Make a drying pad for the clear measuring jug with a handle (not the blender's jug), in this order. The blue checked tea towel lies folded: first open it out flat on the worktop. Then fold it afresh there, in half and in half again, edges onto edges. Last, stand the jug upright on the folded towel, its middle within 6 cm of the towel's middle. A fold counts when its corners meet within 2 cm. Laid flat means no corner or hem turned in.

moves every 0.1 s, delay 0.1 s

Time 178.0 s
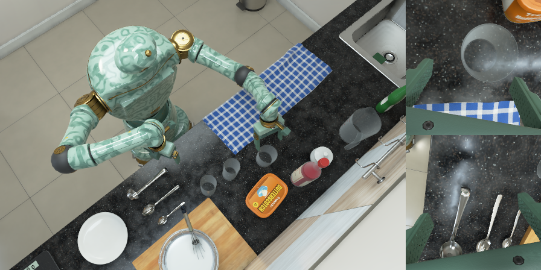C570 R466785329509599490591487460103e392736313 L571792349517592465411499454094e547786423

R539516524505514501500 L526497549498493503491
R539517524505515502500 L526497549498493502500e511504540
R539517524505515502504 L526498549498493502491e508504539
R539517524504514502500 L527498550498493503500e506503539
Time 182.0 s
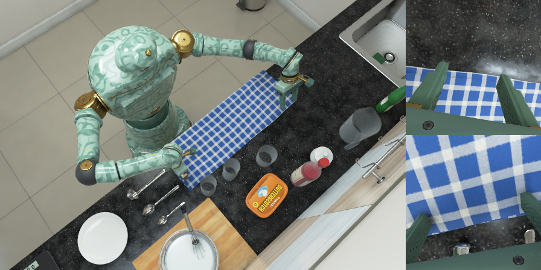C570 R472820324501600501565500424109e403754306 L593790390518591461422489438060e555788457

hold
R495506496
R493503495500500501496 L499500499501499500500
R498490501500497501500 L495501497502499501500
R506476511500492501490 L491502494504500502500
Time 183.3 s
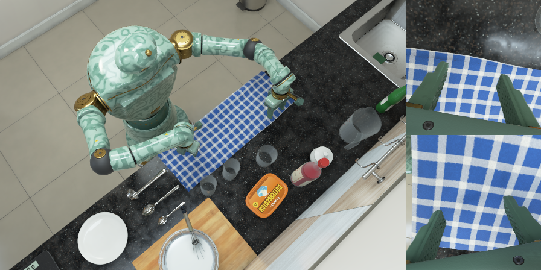C570 R484810343500600500591500459071e418747315 L578794381508598483424495436060e555776449

R519494529500482499500 L479506488509500504500
R519495529500481499497 L478506488507500504500
R519497528500481499500 L479508488506500503500
R519499527500482499500 L480509488504500502500
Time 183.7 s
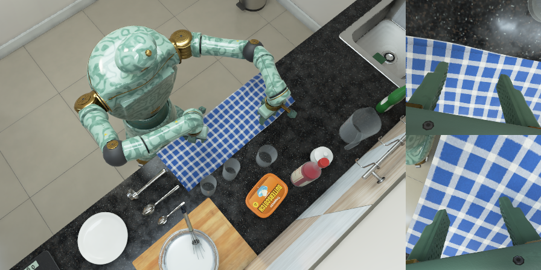C570 R493807355500600500599500485061e429746322 L570797375502600495424499435060e554770442

R518501527500482500500 L479509489503500501500
R517502526500481500500 L479510489
R517503525501481499500 L480511489
R517504525501481499500 L479511489500500501500
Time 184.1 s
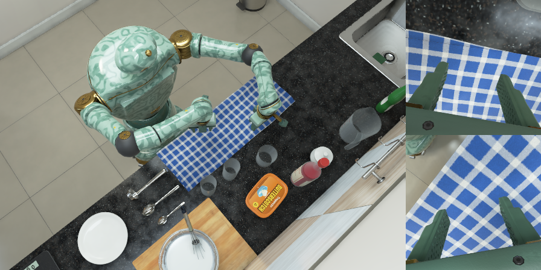C570 R500808366499600500599501513061e438746331 L561801370501600500424501435060e553770437

R517504525500482499500 L479510489
R517503525500482499500 L480511489
R518503525500482499500 L480511489
R518504524500481499500 L480511489
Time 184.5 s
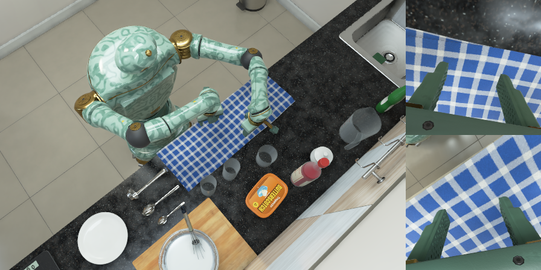C570 R508809377500600501592500539061e446748340 L553806365500600501424500435060e552773433

R517504525500481499500 L480511489
R516504523500483499500 L481510490
R510502515500489500500 L488505494
hold
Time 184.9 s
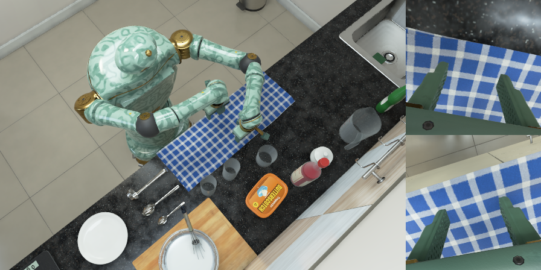C570 R515811387500600500578500562061e453750350 L545811360500600501424500435060e550775429

hold
hold
hold
R499502501497500497496 L501503499494500495497
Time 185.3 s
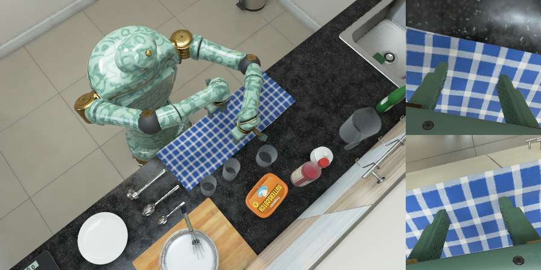C570 R516811388500600500576500565061e454751352 L544811359500600500424500435060e550775428

R499505501494500494494 L502505497488500490495
R498505501492500493500 L502506497485500488500
R498505501492501493497 L502505497485500488500
R498506501492501494500 L502506496485500488500
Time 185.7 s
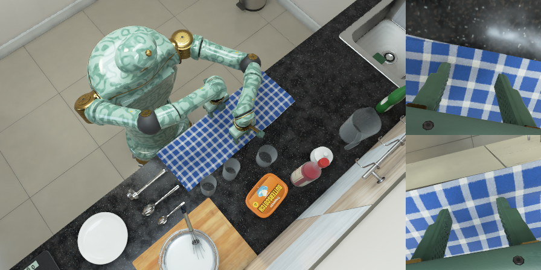C570 R516813388506600493576500565055e453750352 L545813358511598487424500435055e552781433

R498507501493500494500 L503506496486500489500
R498508501494500495500 L502508498489500492500
R499510501496500497500 L500509499493500495497
R499512500 L500511499
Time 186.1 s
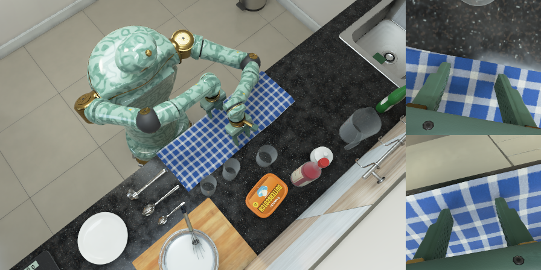C570 R515816389515597483576499565052e452748353 L546816357526591469424500435055e553789439

R499512500 L500511500
R500508500 L499507500
hold
hold
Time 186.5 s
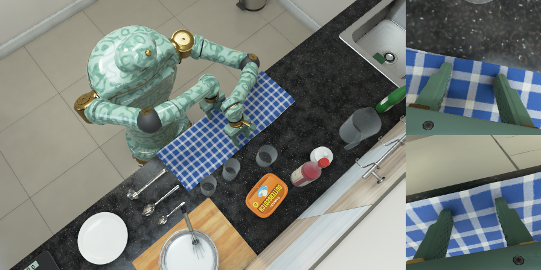C570 R515819388516597482576500565052e453749353 L546819357529590466424500435052e553792440

hold
hold
R500504500501500500490 L499504500500500501490
hold
R500504500500500500496 L499504501500500501497
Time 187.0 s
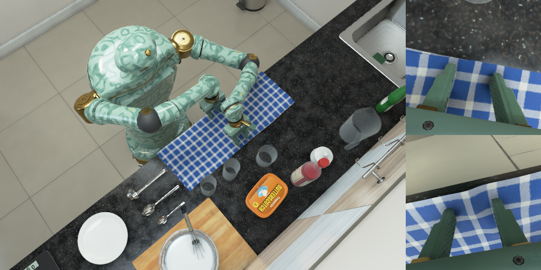C570 R515819388516597482576500564043e453749353 L546819357529589466424500435042e553792440

hold
R501504500500500500490 L500504500501500501490
L499504500
R501504500500500500497
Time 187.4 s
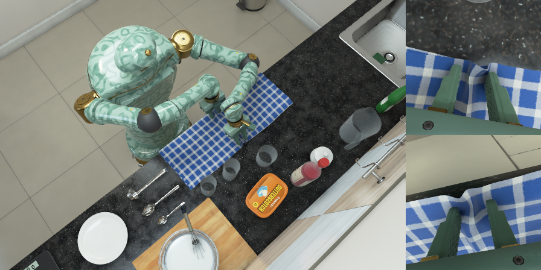C570 R515819388516597482577500564032e453749353 L546819357529590466424500435030e553792440

hold
R500504500500500500490 L500504501500500501490
R501504499
hold
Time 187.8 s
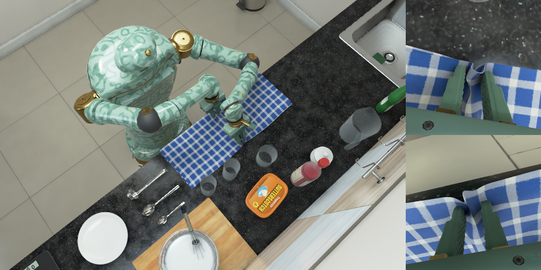C570 R515819388516597481577500564020e453749353 L546819357529589466424500435021e553792440

L500504500
R500504499500500500490 L500504500501500501490
L499504501
hold
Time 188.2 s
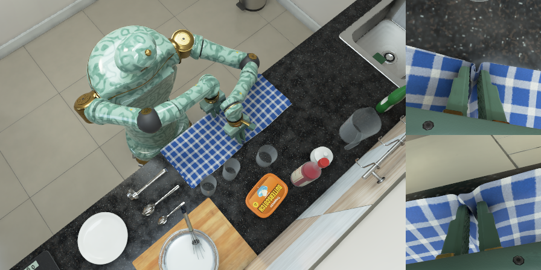C570 R516819388516597482577499564011e453749353 L546819357529590466424500435012e553792441

hold
R500504499500500501494 L500504500501500500494
R500504499500500501494 L500504500501500500494
L500504501
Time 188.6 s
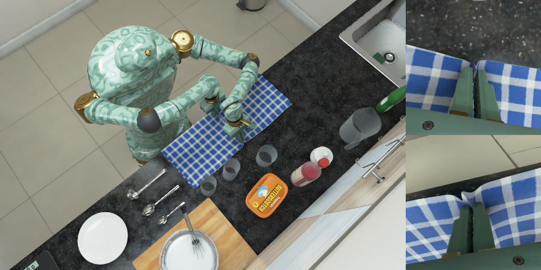C570 R516819388516597482577499564003e453749353 L546819357529589466424500435004e553792441

hold
hold
L500504500
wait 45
R499504500 L501504499
R499499501 L501498499
R499488501 L502488499
R500478502 L502477499
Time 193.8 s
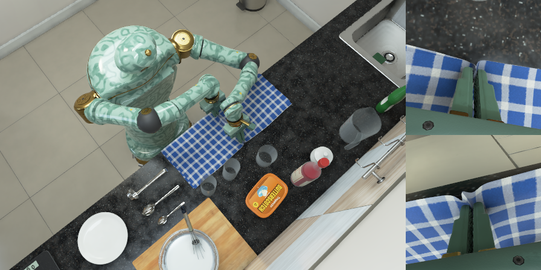C570 R515819388516597482577500564003e453749353 L546819357529590466424500435004e553791441

R499472502 L500472500
R499479502 L500478501
R500490501
L501498500
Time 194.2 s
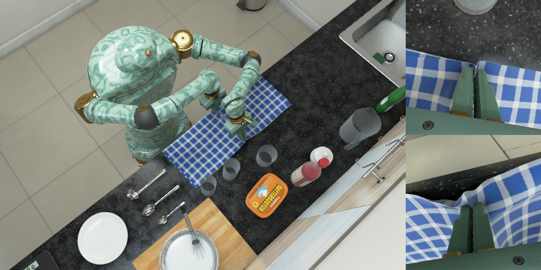C570 R515810389516597482577500564003e451744354 L546809357529590466424500435004e553785439

hold
hold
hold
R499505500
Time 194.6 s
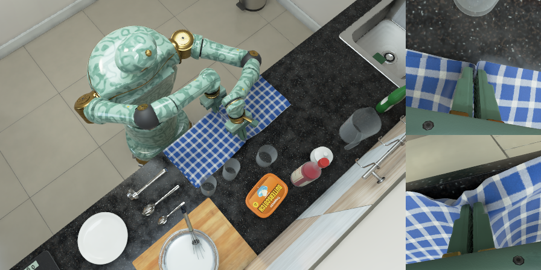C570 R516809389516597482577500564003e451744355 L547809357529590467424500435004e553785439

R500510500501499500530
R501508499
R502503497500500500540
R502500496500500500532
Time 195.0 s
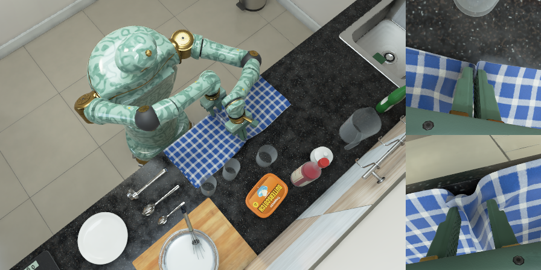C570 R516812388516597482576499565047e452746354 L547809357529590467424500435004e553785439

R502500497500500500500
R501500498
hold
hold
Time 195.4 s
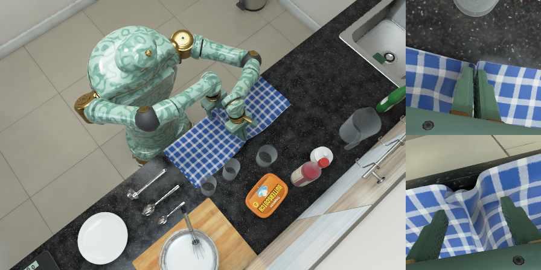C570 R517812387516597482576500565065e452746354 L547809357529590467424500435004e553785439

hold
R503506498500500500497
R506512496
R505514497
R502512499
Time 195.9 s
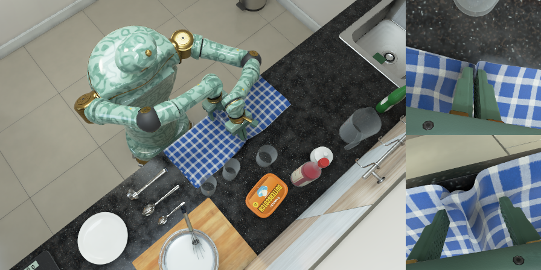C570 R518816386515597482576500565062e453748354 L547809357529590467424500435004e553785439

R500511501
R499510501
R499507500
hold
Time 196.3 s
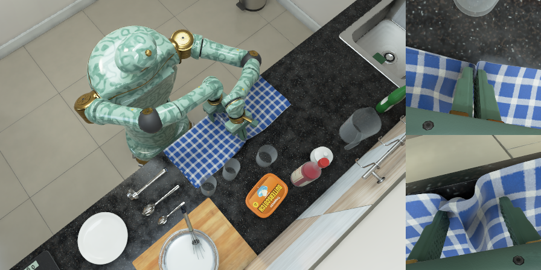C570 R519819386516597482576500565062e454750353 L547809357529590467424500435004e553785439

hold
R500500500
R499496500
R499496499
R498497499
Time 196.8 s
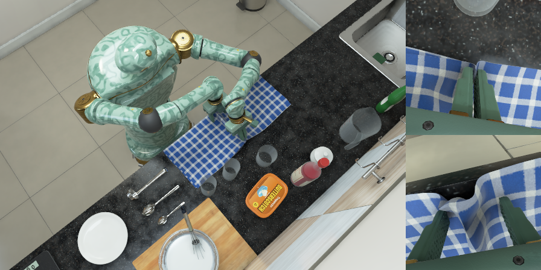C570 R519819386515597482576500565062e454750354 L547809357529590467424500435004e553785439

R498503499
R499507500
R499506500
hold
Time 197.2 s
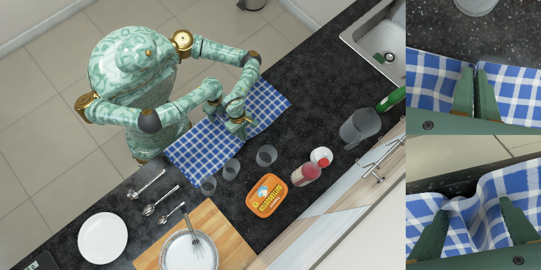C570 R518819385516597482576500565062e453750353 L547809357529590467424500435004e553785439

hold
R499504500500500500490
R499504500500500500490
R500504501500500499497
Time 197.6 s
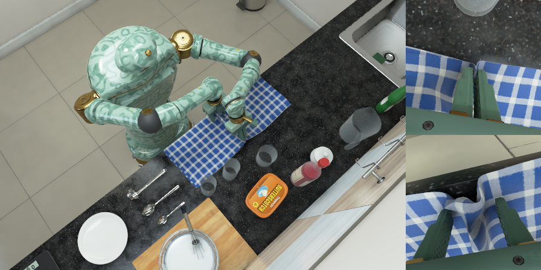C570 R518819385515597482576500565052e453750353 L547809357529590467424500435004e553785439

hold
hold
R500504500
R500504500501500500490
R500504500501500500490
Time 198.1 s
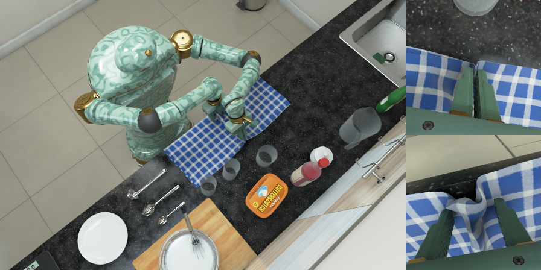C570 R518819385516597481576500565050e453750353 L547809357529590467424500435004e553785439

R500504501500500500496
hold
R500504501500500500490
R500504500501500500490
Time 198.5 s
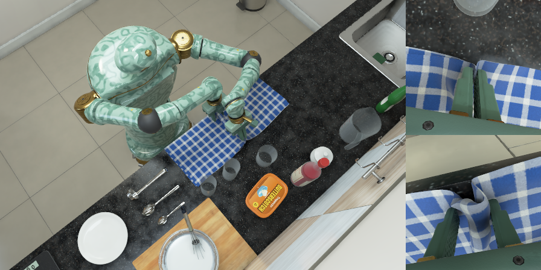C570 R518819385516597481576500565037e453750353 L547809357529590467424500435004e553785439

R500504500501500500497
hold
R501504500500500500490
R501504500500500500490
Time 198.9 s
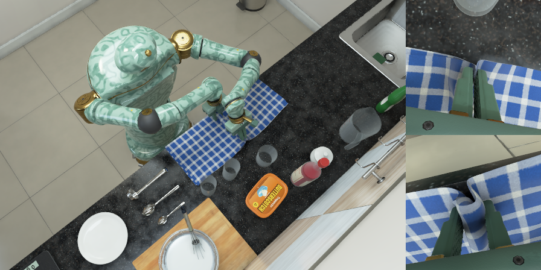C570 R518819385516597482576500565025e453750353 L547809357529590467424500435004e553785439

R500504500500500500496
hold
hold
hold
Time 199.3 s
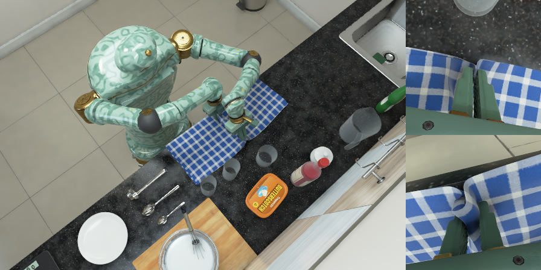C570 R518819385515597482576500565014e453750353 L547809357529590467424500435004e553785439

R500504500500500500493
R500504500500500500493
hold
hold
hold
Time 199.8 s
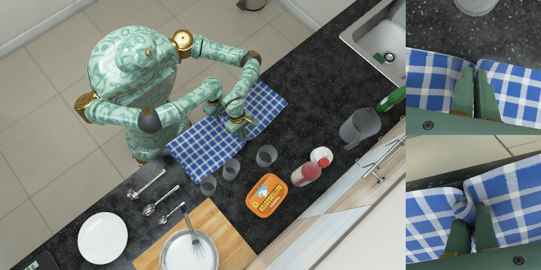C570 R518819385516597482576499565007e453750353 L547809357529590467424500435004e553785439

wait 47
R499502501
R498495501
R498488501
R499488501500500500495
hold
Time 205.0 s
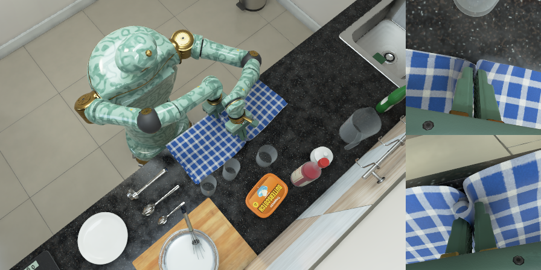C570 R518817385516597482576500565005e453749353 L547809357529590467424500435004e553785439

hold
hold
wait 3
R504483503503499496500 L504482504
R509466507506499492500 L508464508
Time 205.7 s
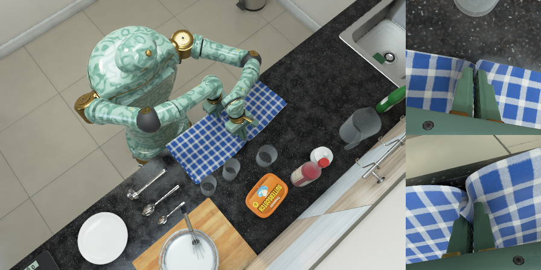C570 R518816386516597482576500565004e453748353 L547809357529590467424500435004e553785439

R511458509508499491500 L510454510
R511459511508499491500 L511455511
R512459510508499490500 L513456511
R513459511508498490500 L513456511
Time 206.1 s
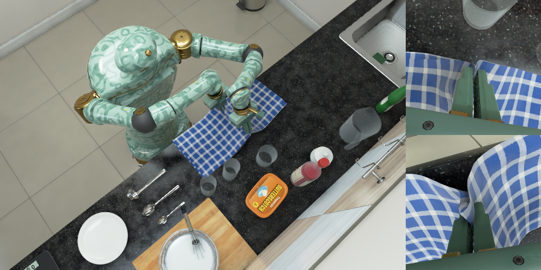C570 R522801389527596492574484565003e449743351 L551792361528590466424500435004e554774441

R514458511508498490500 L513456511
R514458512508499489500 L514457512
R514458513508499489500 L514458513
R514457512508498489500 L514457512
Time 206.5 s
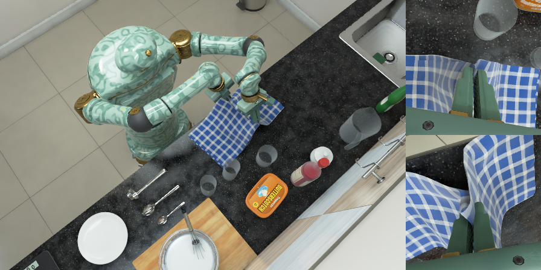C570 R528783394541591504569467564003e447740350 L557774366528590466424500435004e553764444

R513457511507498490500 L513457511
R511457509506499491500 L511457509
R508460507504500494500 L507460506500500499500
R504463505502500496500 L504463504e488473498
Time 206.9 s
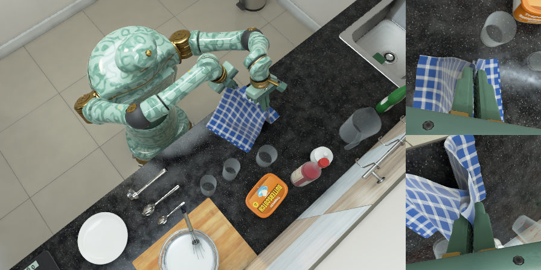C570 R534765398553584513562451561003e446736353 L562756370528590466424499435004e550753444

R501465502 L501465502e486472498
R500465501501499499500 L500464501499500499500e484471498
R500465501 L500464500
R500467501 L499467500499500499500
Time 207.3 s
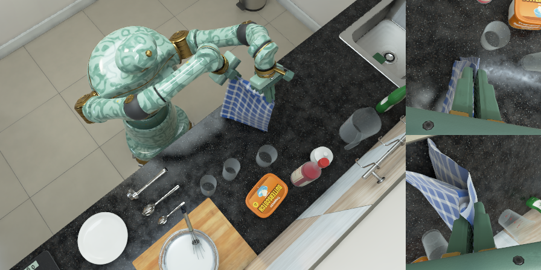C570 R535750399555582515561448560003e445732360 L563741371528590466424500435004e544741443

R500479500 L499479500
hold
R500499500 L501499500
hold
